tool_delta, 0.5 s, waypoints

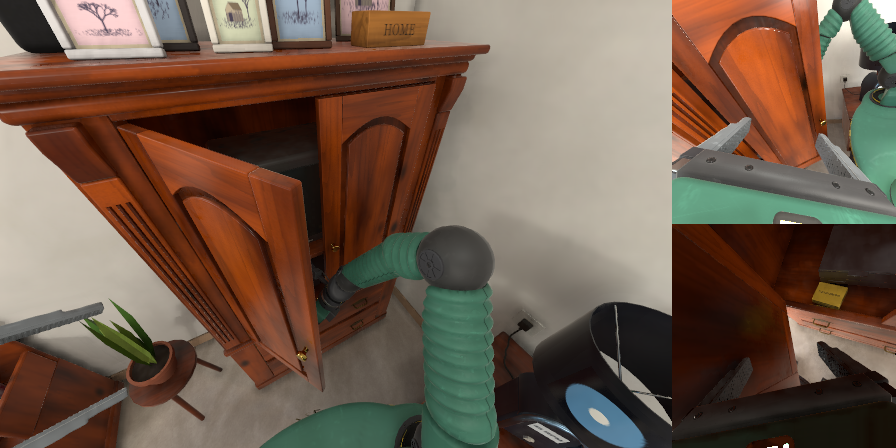R -96 715 317, -51 86 -7, 44 33 84, 110. L -315 332 107, 56 47 68, 49 48 -73, 110. Base. Camera 990, 0 67 74, 100 0 0

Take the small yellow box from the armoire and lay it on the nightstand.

R488461523493505515500 L500500500 B500500500
